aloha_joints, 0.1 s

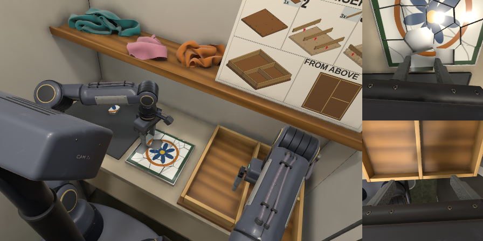R joints 1 -14 -2 86 -21 105 -9, 279 -362 173, 0 0 -100, 0 -100 0, 110. L joints 15 42 75 91 -50 98 -33, 411 61 44, 0 0 -100, -99 14 0, 46. Torso joints 306. Base. Camera -87 -225 717, 68 21 -70, 41 -91 12
[0.255, 0.731, 1.317, 1.580, -0.866, 1.710, -0.579, 0.42, 0.021, -0.238, -0.039, 1.507, -0.371, 1.833, -0.163, 1.00, 0.306, 0.000, 0.000, 0.000]

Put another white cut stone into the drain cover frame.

[0.255, 0.735, 1.319, 1.584, -0.867, 1.709, -0.594, 0.39, 0.021, -0.238, -0.038, 1.506, -0.372, 1.835, -0.162, 1.00, 0.305, 0.000, 0.000, 0.000]
